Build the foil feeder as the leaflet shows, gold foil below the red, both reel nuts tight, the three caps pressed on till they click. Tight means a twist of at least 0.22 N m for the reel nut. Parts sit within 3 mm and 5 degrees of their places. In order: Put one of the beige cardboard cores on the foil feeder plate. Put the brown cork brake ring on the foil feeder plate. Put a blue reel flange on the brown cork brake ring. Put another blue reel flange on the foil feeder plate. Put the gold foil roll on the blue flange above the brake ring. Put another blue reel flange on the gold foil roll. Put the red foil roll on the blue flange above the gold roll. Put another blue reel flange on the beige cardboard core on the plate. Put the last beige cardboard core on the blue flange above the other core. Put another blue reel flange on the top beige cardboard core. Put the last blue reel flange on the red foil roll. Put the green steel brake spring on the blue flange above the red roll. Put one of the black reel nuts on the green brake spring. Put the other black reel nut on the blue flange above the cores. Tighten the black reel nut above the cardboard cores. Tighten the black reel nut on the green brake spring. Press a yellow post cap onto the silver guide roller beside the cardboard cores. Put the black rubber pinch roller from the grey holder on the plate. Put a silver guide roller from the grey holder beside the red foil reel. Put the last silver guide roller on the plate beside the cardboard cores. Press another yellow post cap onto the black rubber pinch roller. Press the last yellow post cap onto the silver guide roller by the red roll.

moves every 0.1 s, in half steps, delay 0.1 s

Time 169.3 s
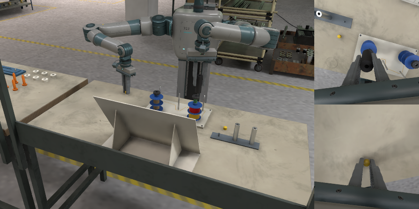C529 R458697639500600500430500571017e400622701 L552645564501600500400501498029e633593587

L425528604e444506497
L428538600
L440548586
L452552567
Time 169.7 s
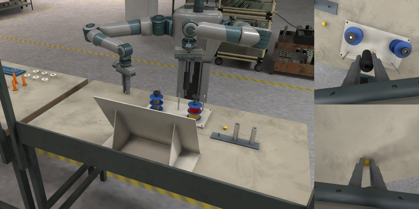C529 R458697639500600500430500571017e400622701 L539650581501600500400501498029e624593587

L472546543
L486532523
L497518511
hold
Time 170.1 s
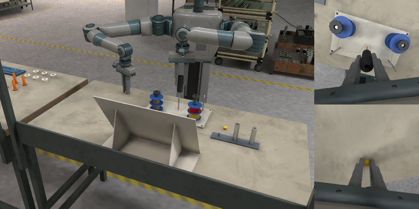C529 R458697639500600500430500571017e400622701 L534658588501600500400501498029e618598586

hold
hold
L501500502
L501504502
L501512502
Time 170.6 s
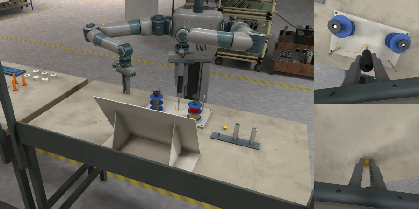C529 R458697639500600500430500571017e400622701 L533659588500600500400500498029e618598586

L501520502
L504528502
L504532502498500501500
L503536501
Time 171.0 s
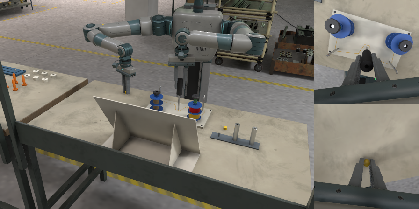C529 R458697639500600500430500571017e400622701 L533663588501600500400501498029e618600586

L503534501
L501534502
L502536503
L502540503
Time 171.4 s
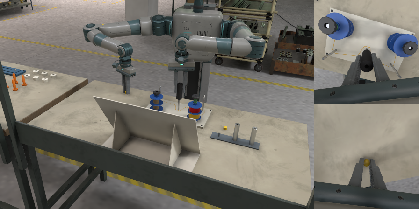C529 R458697639500600500430500571017e400622701 L533669588500600500400500498029e618604586

L503544501
L503552501
L502558503
L501552502
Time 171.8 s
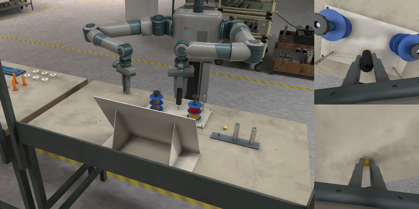C529 R458697639500600500430500571017e400622701 L533678588500600500400500498029e618609585

L501542502
L503526501
L504514502
L504506502
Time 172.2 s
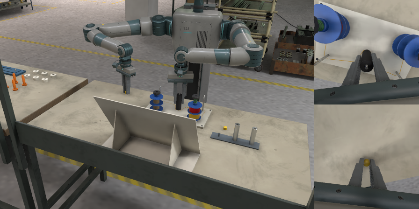C529 R458697639500600500430500571017e400622701 L533685588500600500400500498029e618614585

L501502502500500500517
L501500502500494500500
L501496502500488500500
L501488502
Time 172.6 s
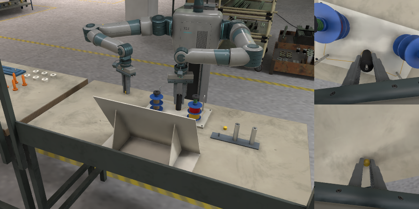C529 R458697639500600500430500571017e400622701 L533685588501600500400501497029e618615585

L501472502
L503440501
L506412499
L519394489
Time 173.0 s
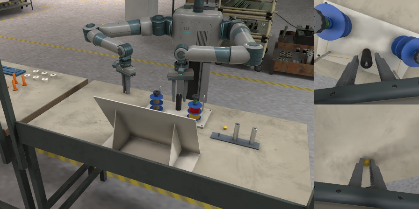C529 R458697639500600500430500571017e400622701 L533679588500600500400500493046e618612585

L534392475
L558404453500502500500
L577420434
L590438421500504500500e574468506
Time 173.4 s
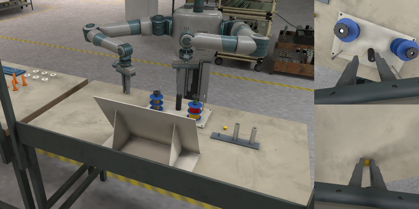C529 R458697639500600500430500571017e400622701 L539662583500600500400500494046e623602586

L596452415500504500500e575478508
L600468411500504500500e573488509
L603482409500504500500e569500509
L605496407500504500500e565508510
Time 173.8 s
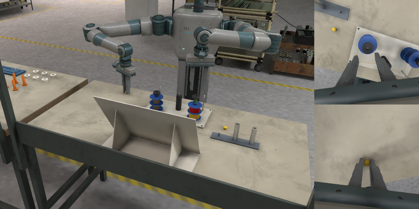C529 R458697639500600500430500571017e400622701 L555655568500600500400500496046e636598587

L607510406499504498500e557512509
L607518406499504498500
L605524407497504499500
L605526410497504499500
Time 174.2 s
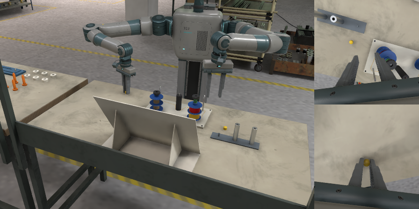C529 R458697639500600500430500571017e400622701 L573656551500600501400500498046e648599589

L605528410497504499500
L605528407499504498500
L605526407500506500500
L605526407
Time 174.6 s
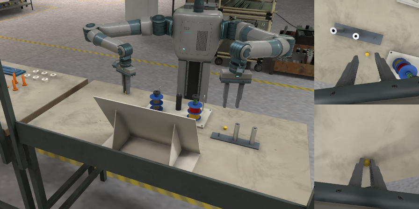C529 R458697639500600500430500571017e400622701 L591661535500600501400500501046e655603590

L603528411497504499500
L594532419497504499500
L579536430
L553532453
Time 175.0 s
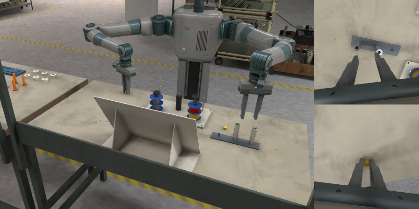C529 R458697639500600500430500571017e400622701 L607666520500600501400499504046e656605590

L529524475
L513514490
hold
hold
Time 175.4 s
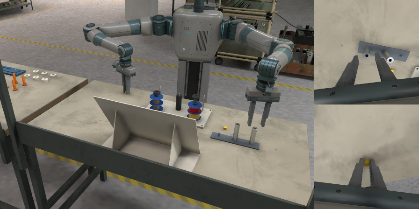C529 R458697639500600500430500571017e400622701 L613671515500600500400500504046e654608590

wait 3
L499498503
hold
hold
L499500503
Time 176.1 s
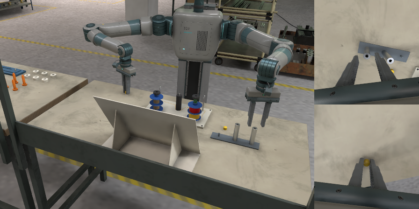C529 R458697639500600500430500571017e400622701 L612671515500600500400500504046e654608590

L499506503
L499522503
L499538503
L501556502
L501566502
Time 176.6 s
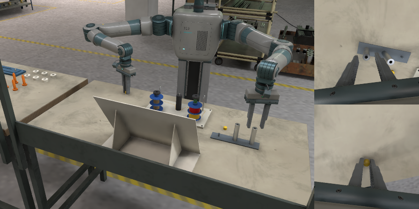C529 R458697639500600500430500571017e400622701 L612674515500600500400500504046e654610590

L502562503
L501548502
L502532503
L501516502500500500468
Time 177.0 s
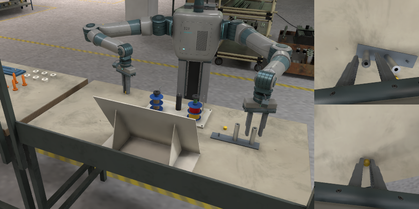C529 R458697639500600500430500571017e400622701 L612685515500600500400500504046e654615590

L501506502500494500500
L501500502500490500500
L499500503500490500500
hold
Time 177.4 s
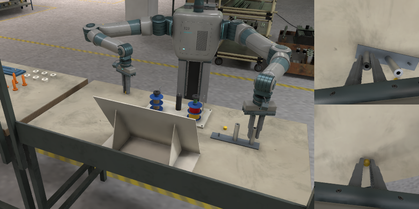C529 R458697639500600500430500571017e400622701 L612687515500600500400500502021e653616589

hold
L501498502500500500490
L501494502
L501486502
L501466502498500501500
